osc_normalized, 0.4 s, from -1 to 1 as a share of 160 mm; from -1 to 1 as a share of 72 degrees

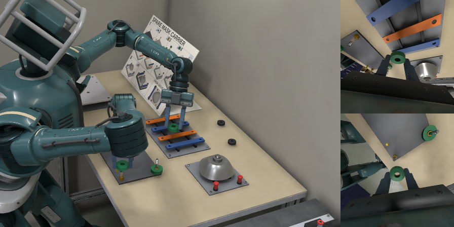R 285 -9 94, 0 0 -100, 99 17 0, 37. L 426 253 88, -4 -42 -91, 99 -12 0, 38. Base. Camera 462 -1233 1002, -3 86 -50, 100 7 6

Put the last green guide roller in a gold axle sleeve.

[-0.003, 0.004, 0.000, 0.000, 0.000, 0.000, 1.00, -0.564, 0.060, 0.078, -0.003, -0.001, -0.508, 0.99, 0.000, 0.000, 0.000]
